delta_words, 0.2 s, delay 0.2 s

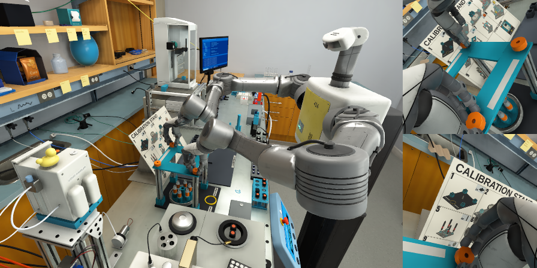R -118 496 859, 0 100 0, -79 0 61, 19, tips 16 33 134, 26 69 135, 7 67 134, -11 46 61. L -8 498 664, 0 100 0, 69 0 -73, 17, tips 16 -33 134, 26 -68 136, 6 -65 135, -11 -47 60. Base. Camera 731, 1 46 89, 100 -3 0

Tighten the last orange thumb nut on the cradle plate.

R left 1 near 2 cw 3 open 1t500499500i500501500m500501500r500500500 L down 1 cw 11 close 15t500475491i497517494m500508497r500501500 B500500500
